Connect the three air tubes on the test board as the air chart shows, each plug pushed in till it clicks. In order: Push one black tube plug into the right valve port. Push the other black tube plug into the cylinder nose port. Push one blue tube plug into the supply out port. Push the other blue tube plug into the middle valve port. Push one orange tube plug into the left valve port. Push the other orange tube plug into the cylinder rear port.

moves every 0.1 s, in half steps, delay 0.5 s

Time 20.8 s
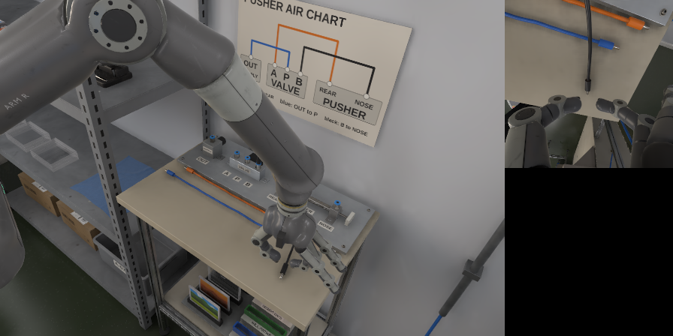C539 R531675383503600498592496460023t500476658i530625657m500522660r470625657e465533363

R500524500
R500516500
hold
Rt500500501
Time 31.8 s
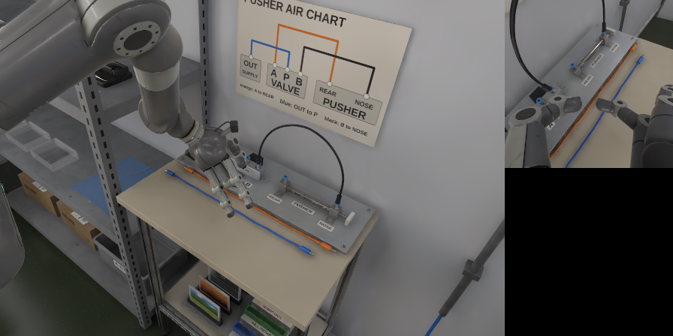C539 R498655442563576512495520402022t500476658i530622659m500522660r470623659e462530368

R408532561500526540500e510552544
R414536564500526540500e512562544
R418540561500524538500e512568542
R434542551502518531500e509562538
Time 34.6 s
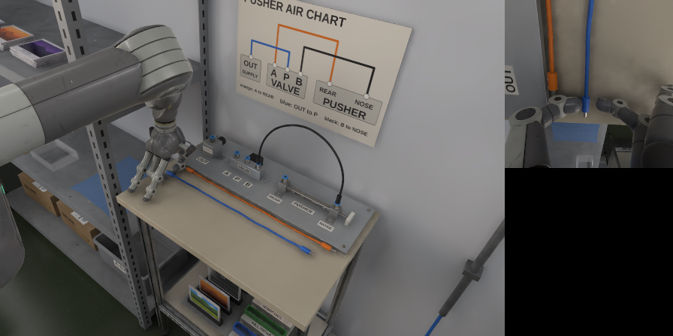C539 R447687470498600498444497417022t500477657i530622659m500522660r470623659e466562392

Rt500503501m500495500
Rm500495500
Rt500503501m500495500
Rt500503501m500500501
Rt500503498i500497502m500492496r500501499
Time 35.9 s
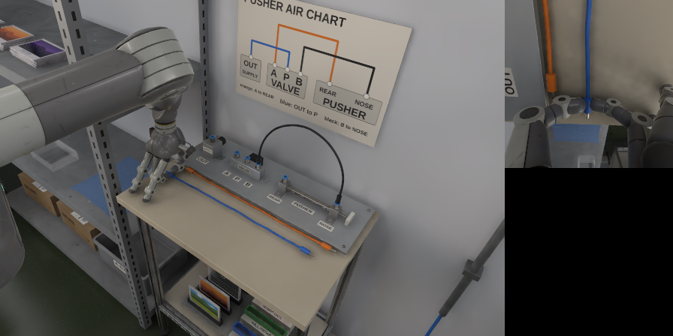C539 R447687469498600498443497418005t500483656i530619662m500511659r470618663e466562391

Ri500513489r500512490
Ri500508494r500504496
Ri500502499r500499501
Rr500498502
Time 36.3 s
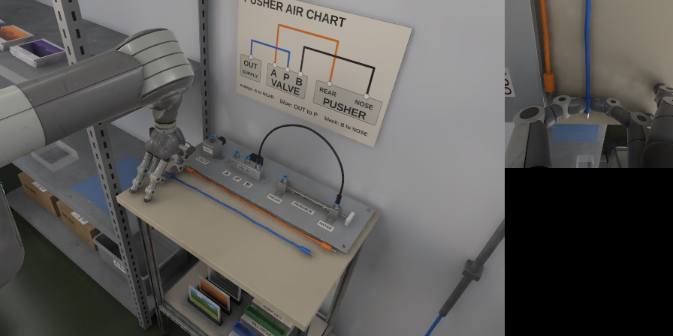C539 R447687469497600496443495418004t500483656i530613666m500511659r470614666e466563391

Ri500499501
hold
hold
hold
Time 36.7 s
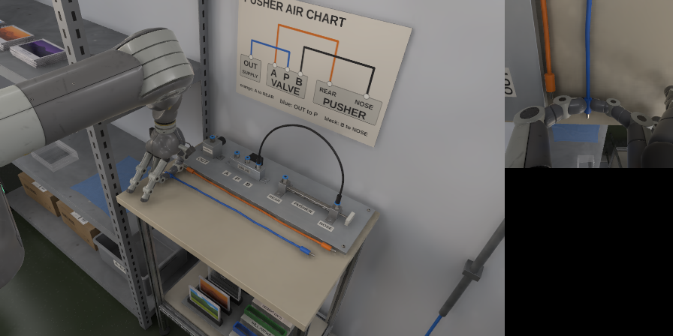C539 R447687469498600497443497418004t500484656i530627654m500511659r470622660e466562391

R502496500
R500486500
R499468496
R494452489500496498500
R485436478501492494500
R477424466501488492500e488428470
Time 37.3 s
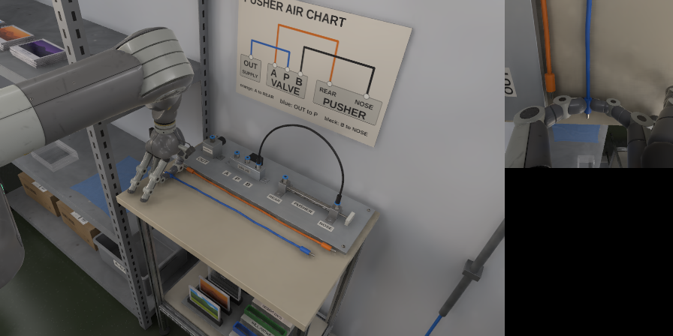C539 R447687469498600498443497418004t500484656i530626655m500511659r470621660e466562391

R466416453502484488500e484416459
R462414440502480484500e472404454
R463412436503476478500e458396453
R465414436504474474500e446396454
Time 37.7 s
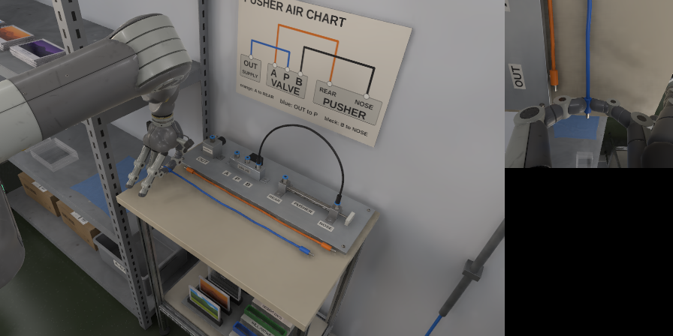C539 R446677466500600498445499416004t500484656i530626655m500511659r470621660e465553388

R470418443502474470500e435400462
R475422452501472466500e425408471
R482430471502470462500e421422488
R490440488500470460500e422440505
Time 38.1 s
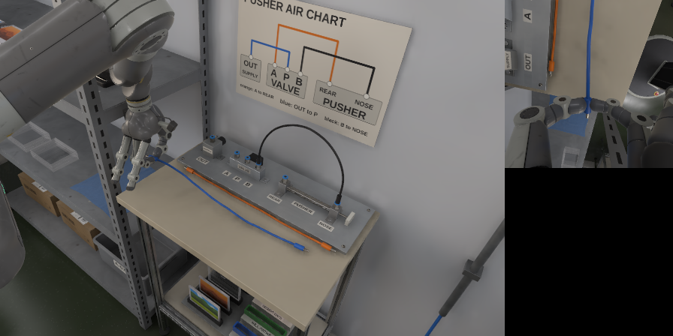C539 R438658454513599503459508409004t500484656i530626655m500511659r470621660e459532378

R499452504498472457500e434462523
R510466518498472457500
R522478531500472458500
R533488539504472456500
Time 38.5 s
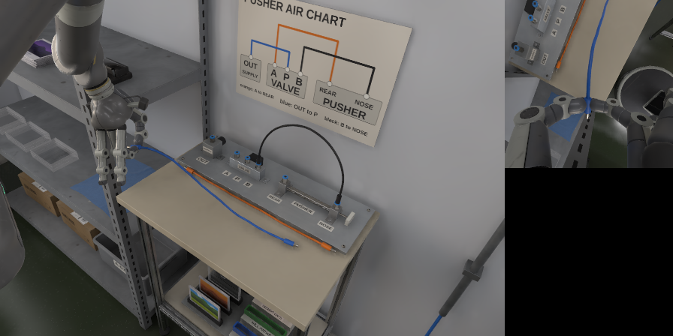C539 R433641444536592512483519403004t500484656i530626655m500511659r470621660e443511371

R541498549506470456500e503532559
R547508553506470458500e521546562
R554518558508470461500e529560563
R559526565512468459500e538572560
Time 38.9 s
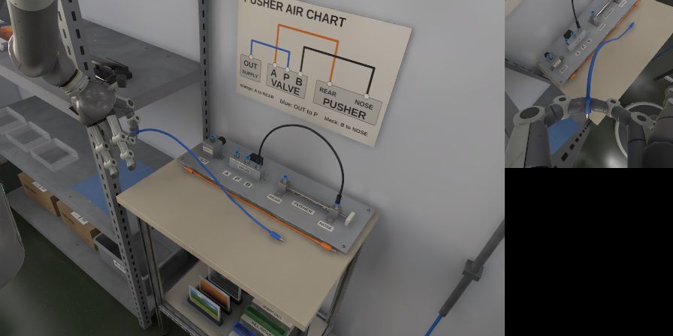C539 R435633447558579520508519402004t500484656i530626655m500511659r470621660e433506374

R562532572514468462500e544584557
R564538576515470464500e549594552
R566542576516470462500e550602548
R566546576518470462500
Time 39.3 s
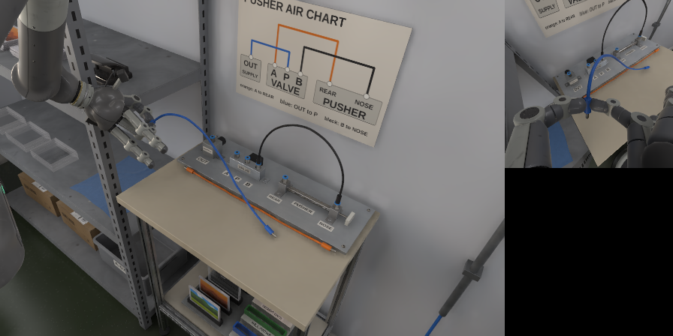C539 R445632458573557538535516408004t500484656i530626655m500511659r470621660e433512386

R566550572517470466500
R563552566517472468500
R555550554514480476500
R544546545509486483500
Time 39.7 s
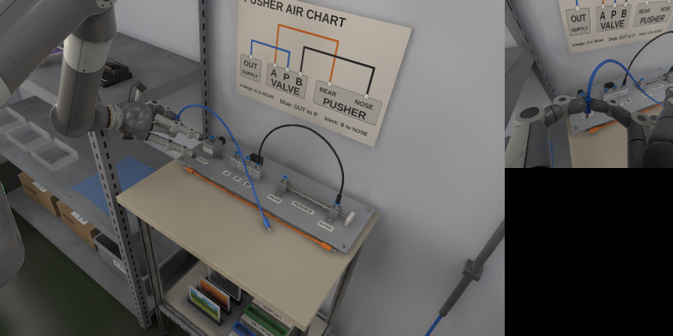C539 R460640477574527562562509422004t500484656i530626655m500511659r470621660e445535401

R532538533503492490500
R523534524
R516524514
R511514508
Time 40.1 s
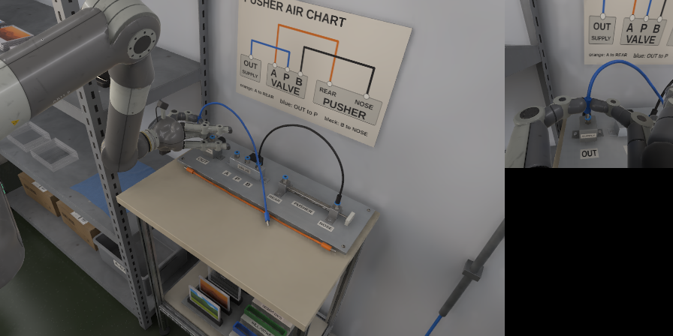C539 R472648491565505576576502435004t500484656i530626655m500511659r470621660e450552407

R506508503
hold
hold
hold
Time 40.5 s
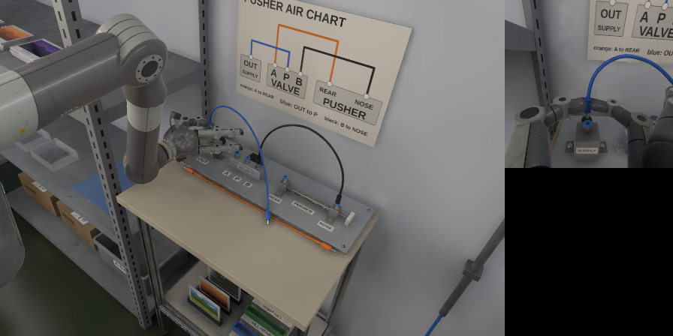C539 R478656499561499579579500439004t500484656i530626655m500511659r470621660e451565411

hold
hold
R500502500
R502508498
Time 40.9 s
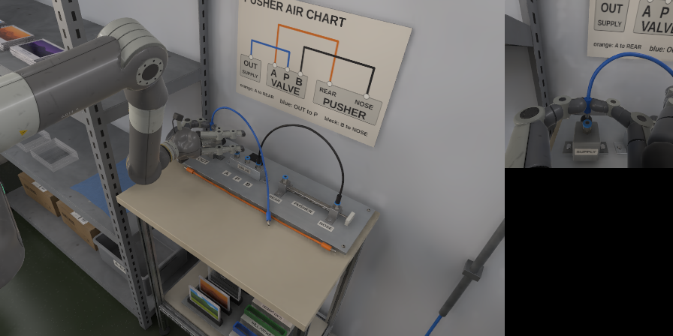C539 R479657500561499579579500439004t500484656i530626655m500511659r470621660e451566411

R502512498
R500514498
R500512500
R500510500
R500508500
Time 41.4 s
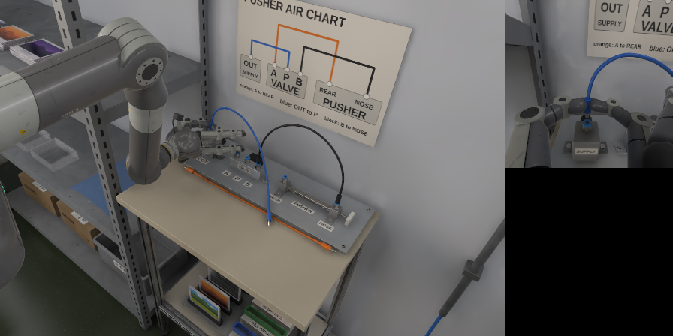C539 R479657499561499579579500439004t500484656i530626655m500511659r470621660e451566411

R500506500e495504505
hold
hold
hold
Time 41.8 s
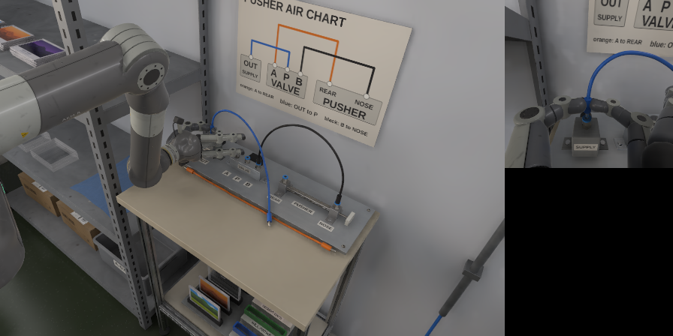C539 R479660499561499579579500439004t500484656i530626655m500511659r470621660e452569412

R500516498
R500526498
R500528500
R500528498
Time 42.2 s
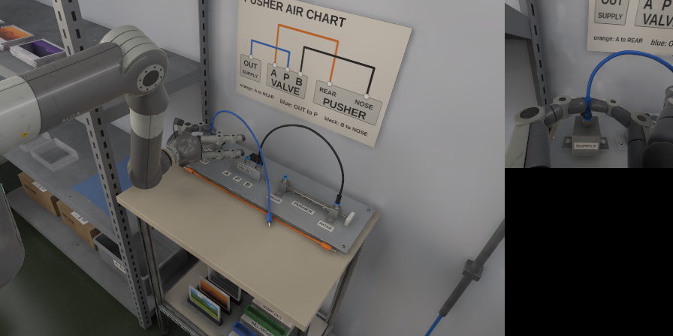C539 R479661499561499579579500439004t500484656i530626655m500511659r470621660e451570412

hold
hold
R500510500
R500502500
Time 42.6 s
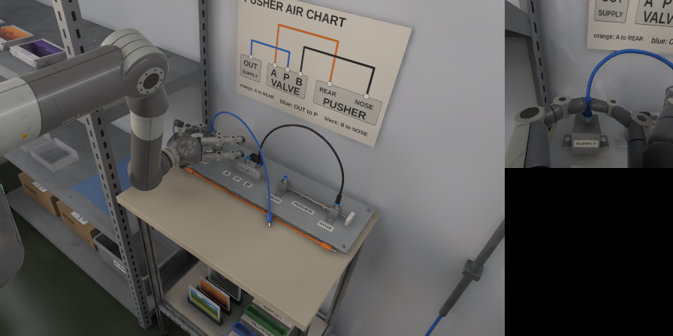C539 R479663499561498579579499439004t500484656i530626655m500511659r470621660e451572412

R502498500
R502496500
R500496500
hold
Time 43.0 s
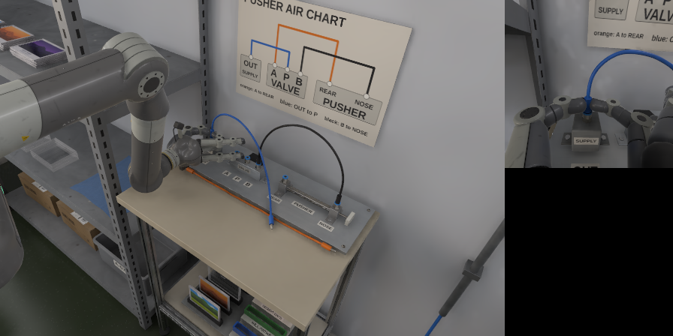C539 R479664499561499579579499439004t500484656i530626655m500511659r470621660e451573412

hold
Rt500507497m500488494
R500498500t500499500m500499500
Rt500498500m500501500
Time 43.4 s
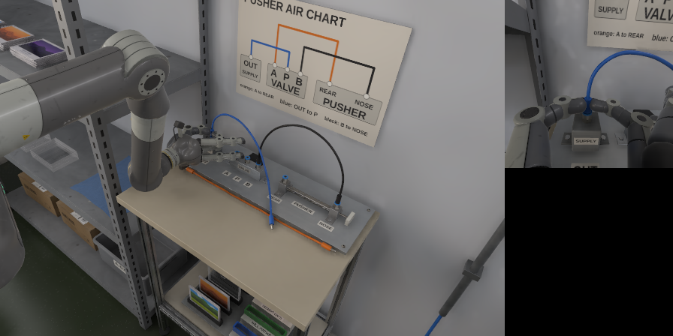C539 R479664499561499579579500439004t500484656i530626655m500511659r470621660e451572412

Rt500497499m500502499
R502500502t500497499m500503499
Rt500494501m500508500r500501499
Rt500493502i500499501m500509501r500502498
Rt500497502m500506501
R498500498
R493498493r500503497
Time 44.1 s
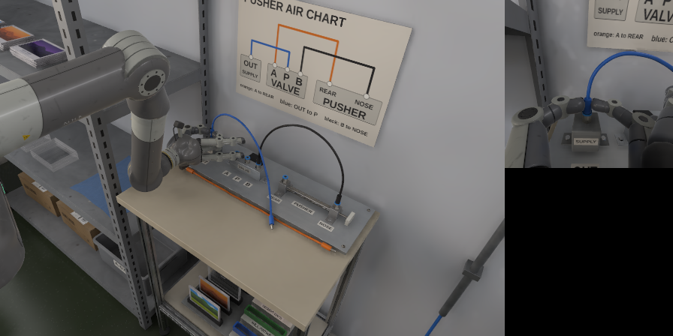C539 R479663499561499579579500439010t500481656i530626655m500514659r470621660e452572412

R488494484
R482488469498500502500r500505495
R476484456493500503500e504466488
R478480444485500506500r500503497e498440486
